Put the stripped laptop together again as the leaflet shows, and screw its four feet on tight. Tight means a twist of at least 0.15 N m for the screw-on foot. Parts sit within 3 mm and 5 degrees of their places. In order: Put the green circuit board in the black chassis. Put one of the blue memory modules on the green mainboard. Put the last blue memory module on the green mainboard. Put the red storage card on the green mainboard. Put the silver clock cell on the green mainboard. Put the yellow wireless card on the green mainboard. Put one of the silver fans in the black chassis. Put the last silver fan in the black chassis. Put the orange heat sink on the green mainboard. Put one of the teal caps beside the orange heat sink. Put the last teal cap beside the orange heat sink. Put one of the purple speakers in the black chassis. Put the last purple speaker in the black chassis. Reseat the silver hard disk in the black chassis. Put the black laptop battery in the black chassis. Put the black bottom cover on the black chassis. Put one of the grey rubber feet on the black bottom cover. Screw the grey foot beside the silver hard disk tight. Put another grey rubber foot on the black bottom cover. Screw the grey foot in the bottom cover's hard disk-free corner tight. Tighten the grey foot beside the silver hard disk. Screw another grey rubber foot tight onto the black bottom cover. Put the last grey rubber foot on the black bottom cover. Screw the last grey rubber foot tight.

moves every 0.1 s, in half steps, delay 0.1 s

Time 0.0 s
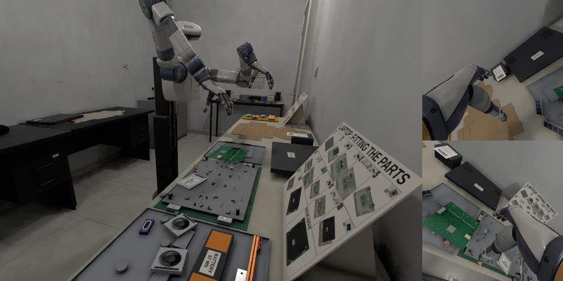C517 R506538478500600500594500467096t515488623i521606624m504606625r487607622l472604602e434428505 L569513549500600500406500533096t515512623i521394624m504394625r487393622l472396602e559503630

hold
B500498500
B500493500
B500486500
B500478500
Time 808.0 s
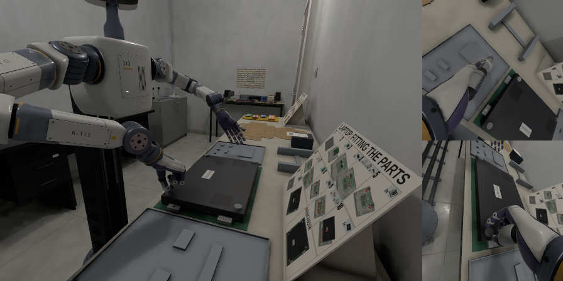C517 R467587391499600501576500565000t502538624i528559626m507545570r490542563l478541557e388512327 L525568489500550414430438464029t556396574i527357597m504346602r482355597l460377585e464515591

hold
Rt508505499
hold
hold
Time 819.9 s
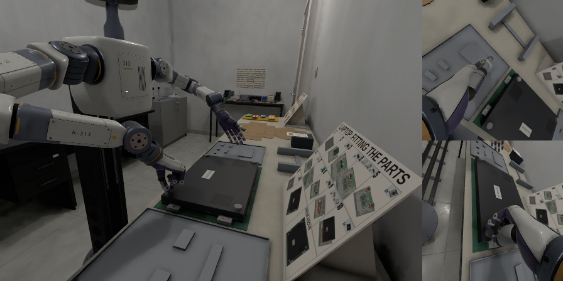C517 R467587391499600501576500565002t504534624i526558626m506544570r490541563l479540557e388512327 L525568489500550414430438464029t556396574i527357597m504346602r482355597l460377585e464515591

Rt510507498i494494497
Rt511508498i495493497
Rt510509497i496492497
Rt509509497
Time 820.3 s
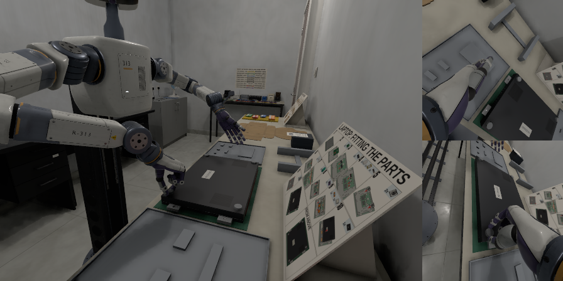C517 R467587391499600501576500565007t510531625i519562626m506544570r490541563l479540557e388512327 L525568489500550414430438464029t556396574i527357597m504346602r482355597l460377585e464515591

Rt504499500i498500500
Rt502497500i499503500
Rt501496500i499504500
Rt498497500i502503500
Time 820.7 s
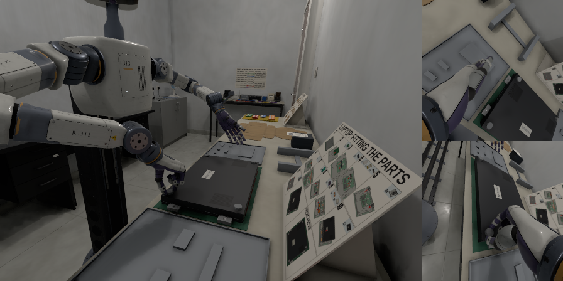C517 R467587391499600501576500565011t514528625i516565626m506544570r490541563l479540557e388512327 L525568489500550414430438464029t556396574i527357597m504346602r482355597l460377585e464515591

Rt492499500i508501500
Rt487504500i512496500
Rt487507500i512493500
Rt493508499i506493499
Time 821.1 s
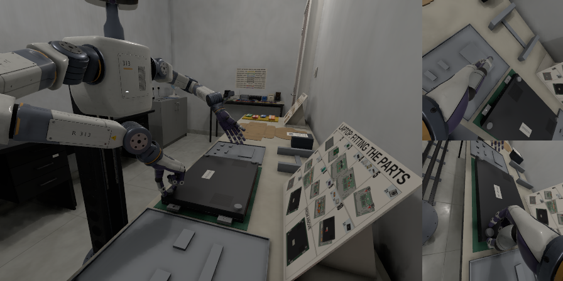C517 R467587391499600501576500565011t504528625i526565626m506544570r490541563l479540557e388512327 L525568489500550414430438464029t556396574i527357597m504346602r482355597l460377585e464515591

Rt501509499i500492499
Rt507510499i495490498
Rt508509499i494490498
Rt508505500i495494498
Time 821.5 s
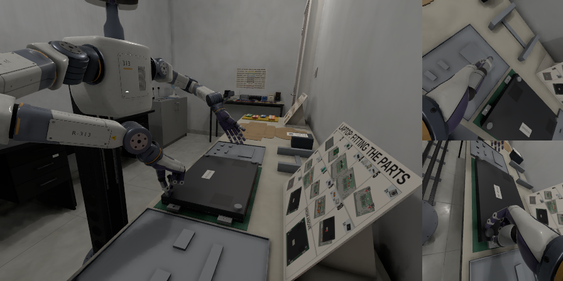C517 R467587391499600501576500565000t502536624i528557626m506544570r490541563l479540557e388512327 L525568489500550414430438464029t556396574i527357597m504346602r482355597l460377585e464515591

Rt509505500
Rt510505499i496495497
Rt510506498i495494497
Rt511506498i495494497
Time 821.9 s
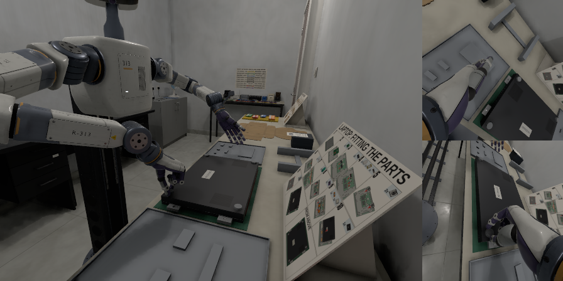C517 R467587391499600501576500565003t504534624i525559626m506544570r490541563l479540557e388512327 L525568489500550414430438464029t556396574i527357597m504346602r482355597l460377585e464515591

Rt511507497i495493497
Rt510508497i495492497
Rt509509497i496491497
hold
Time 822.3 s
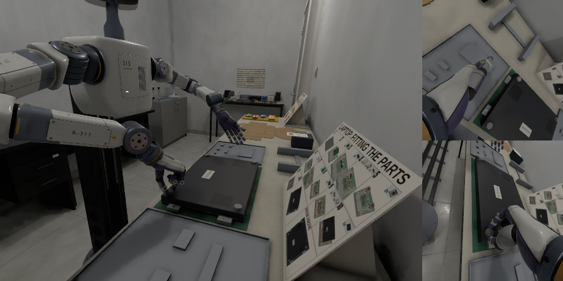C517 R467587391499600501576500565007t511531624i518562626m506544570r490541563l479540557e388512327 L525568489500550414430438464029t556396574i527357597m504346602r482355597l460377585e464515591

Rt503498500i498502500
Rt502495500i499505500
Rt500496500i500505500
Rt494498500i505502500
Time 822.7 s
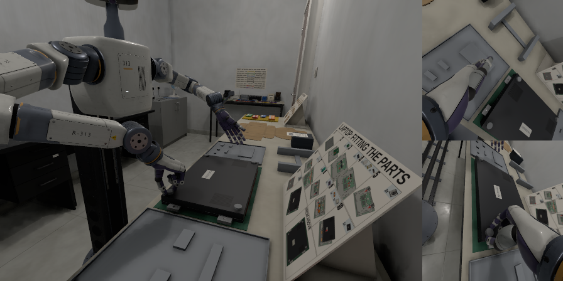C517 R467587391499600501576500565012t515527624i515566626m506544570r490541563l479540557e388512327 L525568489500550414430438464029t556396574i527357597m504346602r482355597l460377585e464515591

Rt489502500i511498500
Rt486506500i513494500
Rt490508500i509493500
Rt498508500i503492500
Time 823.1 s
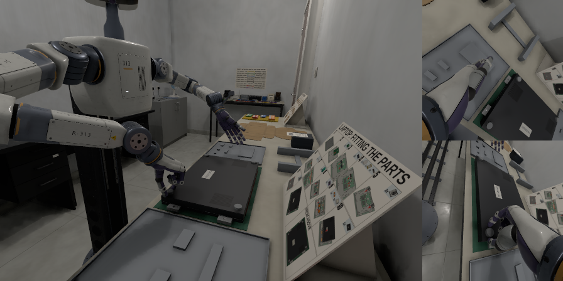C517 R467587391499600501576500565009t502529624i528563626m506544570r490541563l479540557e388512327 L525568489500550414430438464029t556396574i527357597m504346602r482355597l460377585e464515591

Rt505510499i497491498
Rt508510499i494490497
Rt509506500i495493498
hold
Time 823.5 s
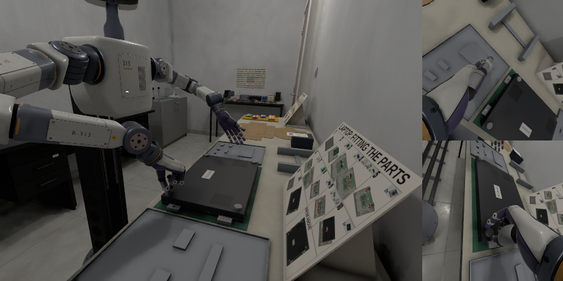C517 R467587391499600501576500565000t502536624i528557625m506544570r490541563l479540557e388512327 L525568489500550414430438464029t556396574i527357597m504346602r482355597l460377585e464515591

Rt509505499i496494498
Rt510505498i495494497
Rt510506498i494495497
Rt511506498i494494497
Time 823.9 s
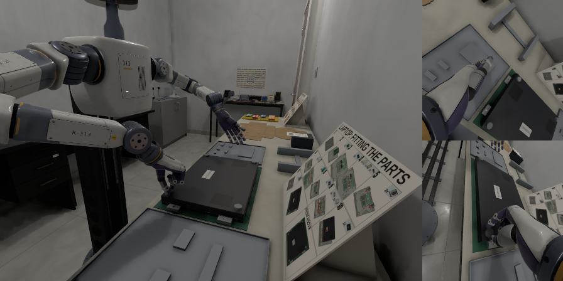C517 R467587391499600501576500565003t505533624i524559626m506544570r490541563l479540557e388512327 L525568489500550414430438464029t556396574i527357597m504346602r482355597l460377585e464515591

Rt511507498i495493497
Ri495492497
Rt509510497
Rt503499500i497501500
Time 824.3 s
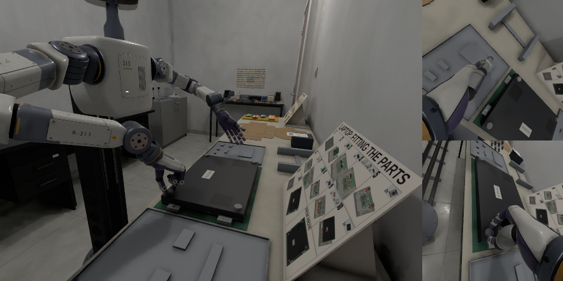C517 R467587391499600501576500565008t513530625i517562626m506544570r490541563l479540557e388512327 L525568489500550414430438464029t556396574i527357597m504346602r482355597l460377585e464515591

Rt501496499i499504500
Rt500495500i500505500
Rt497497500i504503500
Rt491500500i509500500
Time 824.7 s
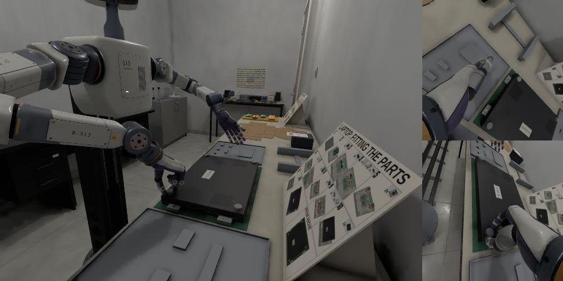C517 R467587391499600501576500565014t514526624i515567626m506544570r490541563l479540557e388512327 L525568489500550414430438464029t556396574i527357597m504346602r482355597l460377585e464515591

Rt487505500i513495500
Rt488507500i512493500
Rt494508500i505493500
Rt502509500i498492499
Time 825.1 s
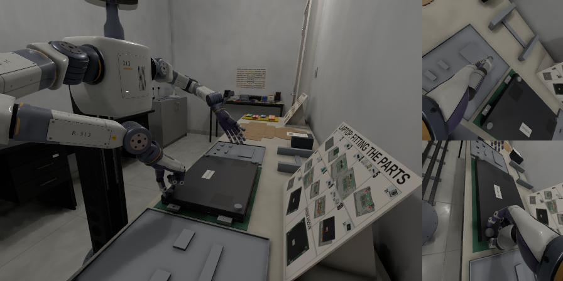C517 R467587391499600501576500565007t500531624i530562626m506544570r490541563l479540557e388512327 L525568489500550414430438464029t556396574i527357597m504346602r482355597l460377585e464515591

Rt507510499i494490498
Rt509507500i495492498
Rt508505499
Rt509505499i496494498
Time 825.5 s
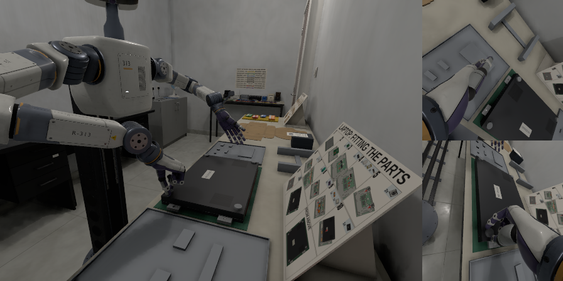C517 R467587391499600501576500565000t502535625i527557626m506544570r490541563l479541557e388512327 L525568489500550414430438464029t556396574i527357597m504346602r482355597l460377585e464515591

Rt509505498i495494497
Rt510506498i494494497
Rt510506498i494494497
Rt511507498i495493497
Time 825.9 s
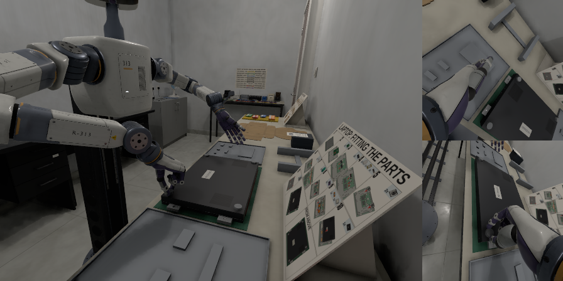C517 R467587391499600501576500565005t506532624i523560626m506544570r490541563l479540557e388512327 L525568489500550414430438464029t556396574i527357597m504346602r482355597l460377585e464515591

Rt510508498i495492497
Rt509509497
Rt504500500i497500500
Rt502497500i499503500
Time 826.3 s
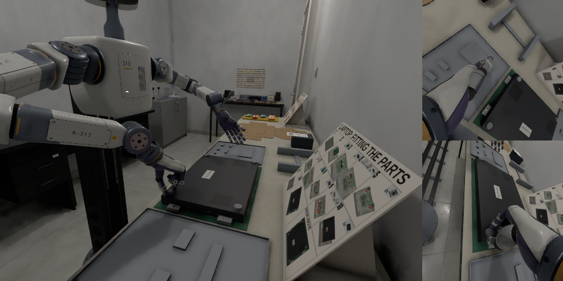C517 R467587391499600501576500565008t514530624i516563626m506544570r490541563l479540557e388512327 L525568489500550414430438464029t556396574i527357597m504346602r482355597l460377585e464515591

Rt501495500i500505500
Rt499497500i502503500
Rt493499500i506501500
Rt488503500i511497500
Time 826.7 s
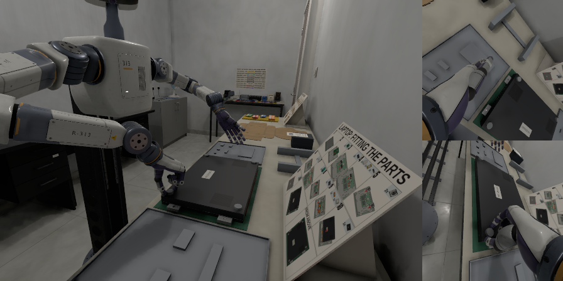C517 R467587391499600501576500565015t514526624i517567626m506544570r490541563l479540557e388512327 L525568489500550414430438464029t556396574i527357597m504346602r482355597l460377585e464515591

Rt487507500i513494500
Rt491508499i508493499
Rt499509499i501492499
Rt506510499i496490498
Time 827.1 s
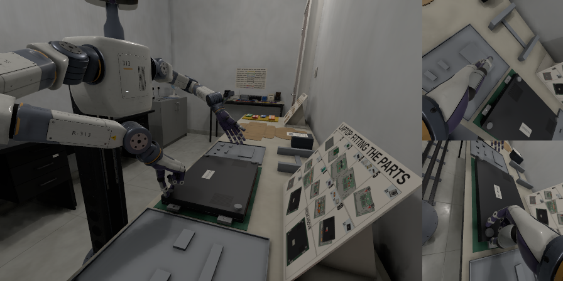C517 R467587391499600501576500565004t499533624i530560626m506544570r490541563l479540557e388512327 L525568489500550414430438464029t556396574i527357597m504346602r482355597l460377585e464515591

Rt508510499i494490498
Rt509505500i496493498
Ri496494498
Rt509505499i495494497
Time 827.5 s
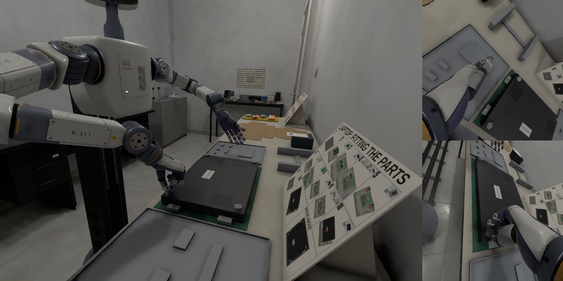C517 R467587391499600501576500565000t503535624i527557626m506544570r490541563l479540557e388512327 L525568489500550414430438464029t556396574i527357597m504346602r482355597l460377585e464515591

Rt510505498i495495497
Rt510506498i494494497
Rt511507498i494493497
Rt511508498i495492497
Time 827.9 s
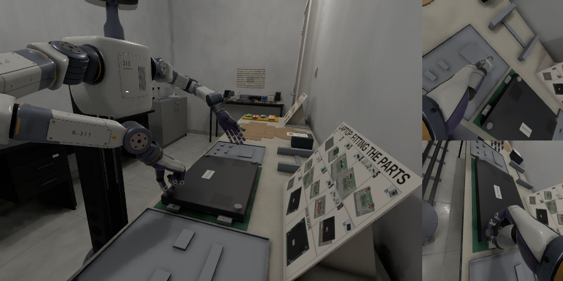C517 R467587391499600501576500565006t507532624i521561626m506544570r490541563l479540557e388512327 L525568489500550414430438464029t556396574i527357597m504346602r482355597l460377585e464515591

Rt510509497i496491497
Rt508510497
Rt503499500i498502500
Rt501496500i499505500
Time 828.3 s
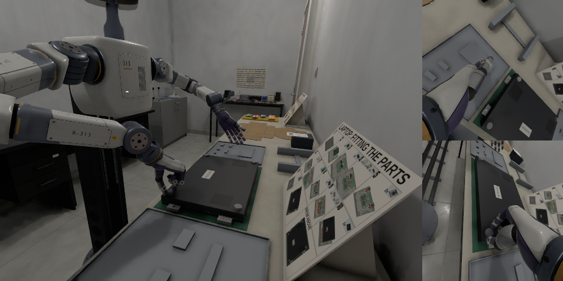C517 R467587391499600501576500565009t514530624i515563626m506544570r490541563l479540557e388512327 L525568489500550414430438464029t556396574i527357597m504346602r482355597l460377585e464515591

Rt500495500i500504500
Rt496497500i505502500
Rt490501500i510499500
Rt487506500i513495500
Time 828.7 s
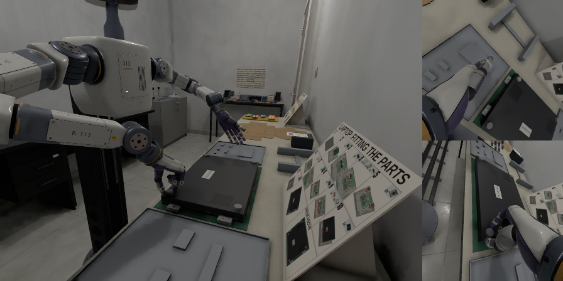C517 R467587391499600501576500565014t510526624i521567626m506544570r490541563l479540557e388512327 L525568489500550414430438464029t556396574i527357597m504346602r482355597l460377585e464515591

Rt489507500i511494500
Rt496508499i504492499
Rt503509499i497491498
Rt508510499i494489498
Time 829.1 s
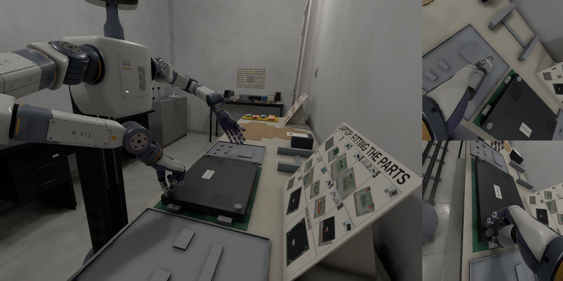C517 R467587391499600501576500565001t501535624i529558625m506544570r490541563l479540557e388512327 L525568489500550414430438464029t556396574i527357597m504346602r482355597l460377585e464515591

Rt509506500i495493499
Ri496494498
Rt509505499i496495497
Ri495495497
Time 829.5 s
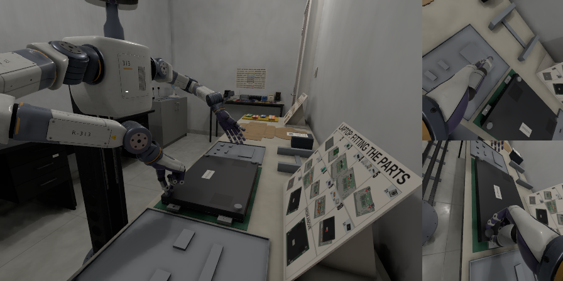C517 R467587391499600501576500565001t504534624i526557626m506544570r490541563l479540557e388512327 L525568489500550414430438464029t556396574i527357597m504346602r482355597l460377585e464515591

Rt510506498i495495497
Rt510506498i494494498
Rt511507498i495493498
Rt510508497i495492497
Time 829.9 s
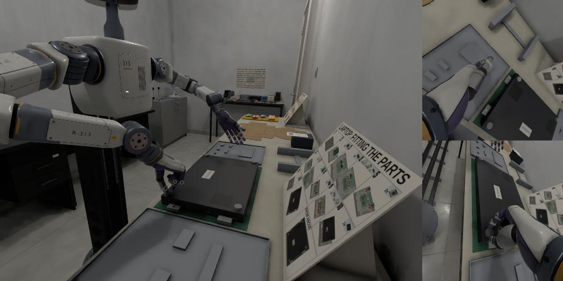C517 R467587391499600501576500565006t509531624i520561626m506544570r490541563l479540557e388512327 L525568489500550414430438464029t556396574i527357597m504346602r482355597l460377585e464515591

Rt509509497
Rt504499500i497501500
Rt502497500i499504500
Rt501495500i500505500
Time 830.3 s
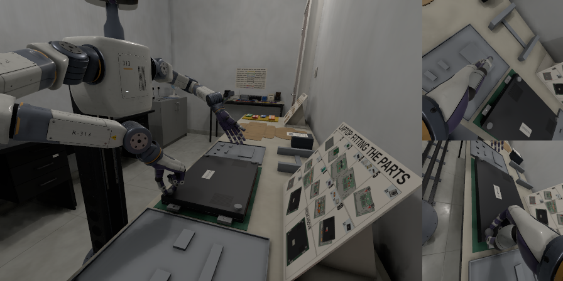C517 R467587391499600501576500565010t514529624i515564626m506544570r490541563l479540557e388512327 L525568489500550414430438464029t556396574i527357597m504346602r482355597l460377585e464515591

Rt498497500i503504500
Rt492499500i508501500
Rt487504500i512496500
Rt487507500i512493500
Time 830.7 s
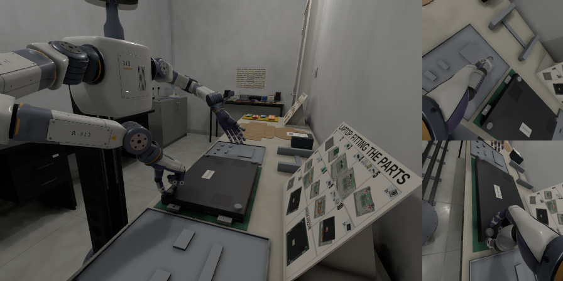C517 R467587391499600501576500565013t507527624i524566626m506544570r490541563l479540557e388512327 L525568489500550414430438464029t556396574i527357597m504346602r482355597l460377585e464515591

Rt492508500i506493500
R500500500t500509500i499492499
Rt507510499i495490498
Rt509510498i495490497
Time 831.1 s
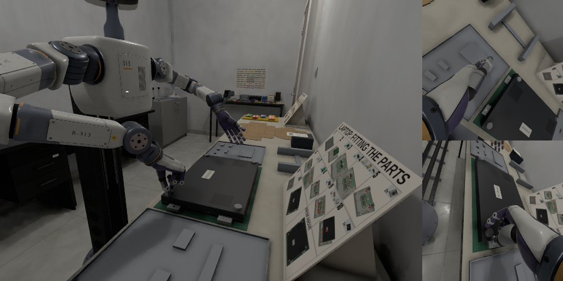C517 R467587391499600501576500565000t501536624i528557626m506544570r490541563l479540557e388512327 L525568489500550414430438464029t556396574i527357597m504346602r482355597l460377585e464515591

Rt509505499i496494498
Ri496494498
Rt509504499i495494497
Rt510505499i495494497
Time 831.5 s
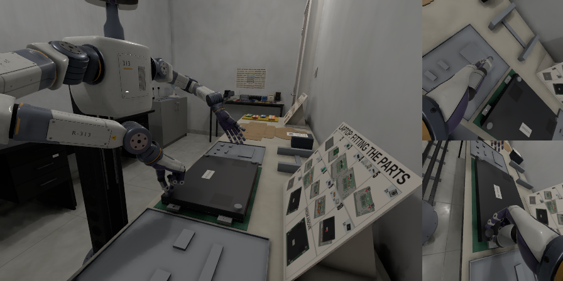C517 R467587391499600501576500565001t504535624i526558626m506544570r490541563l479540557e388512327 L525568489500550414430438464029t556396574i527357597m504346602r482355597l460377585e464515591

Rt511506498i494494497
Rt511507498i494494497
Rt511508497i495492497
Ri496491497
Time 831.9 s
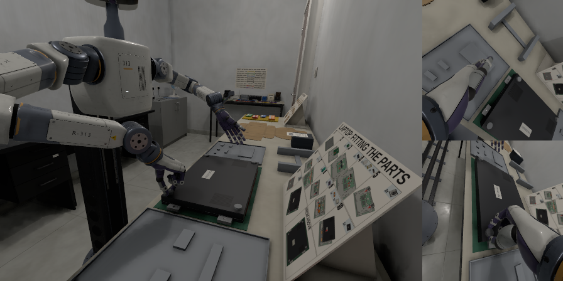C517 R467587391499600501576500565007t510531624i519562626m506544570r490541563l479540557e388512327 L525568489500550414430438464029t556396574i527357597m504346602r482355597l460377585e464515591

Rt508509497
Rt503498500i498502500
Rt501495500i499505500
Rt500496500i501504500
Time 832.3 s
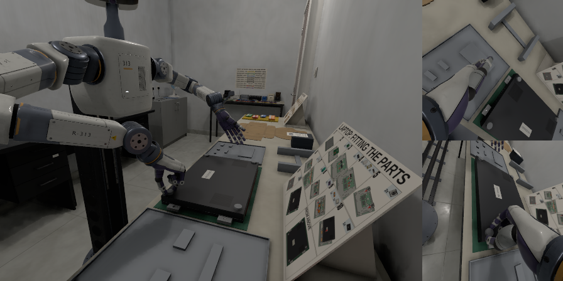C517 R467587391499600501576500565011t514528624i515565626m506544570r490541563l479540557e388512327 L525568489500550414430438464029t556396574i527357597m504346602r482355597l460377585e464515591

Rt495498500i506502500
Rt489502500i511498500
Rt486506500i513494500
Rt490508500i509493500
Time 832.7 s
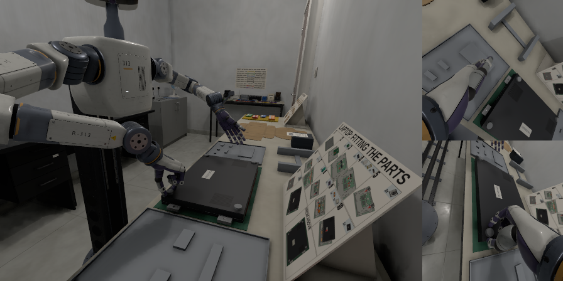C517 R467587391499600501576500565011t504528624i527565626m506544570r490541563l479540557e388512327 L525568489500550414430438464029t556396574i527357597m504346602r482355597l460377585e464515591

Rt497508500i502492499
Rt505509499i496491498
Rt508510499i494490498
Rt509506500i496493499
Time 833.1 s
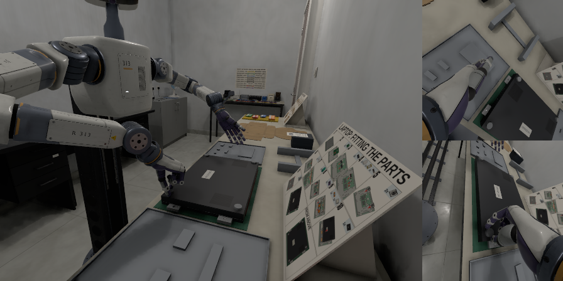C517 R467587391499600501576500565000t502536624i528557625m506544570r490541563l479540557e388512327 L525568489500550414430438464029t556396574i527357597m504346602r482355597l460377585e464515591

Ri496494498
Rt509505499i496494497
Rt510505498i495495497
Rt510506498i494494497
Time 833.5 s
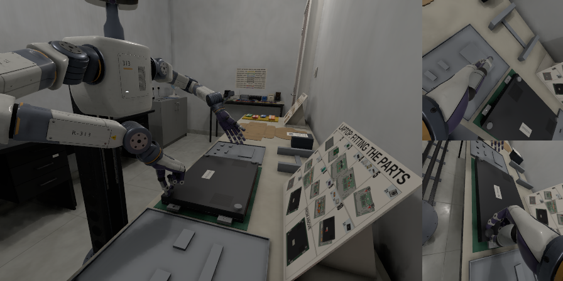C517 R467587391499600501576500565002t505534624i525559626m506544570r490541563l479540557e388512327 L525568489500550414430438464029t556396574i527357597m504346602r482355597l460377585e464515591

Rt511506498i494494497
Ri494493497
Rt510509497
Ri497491497
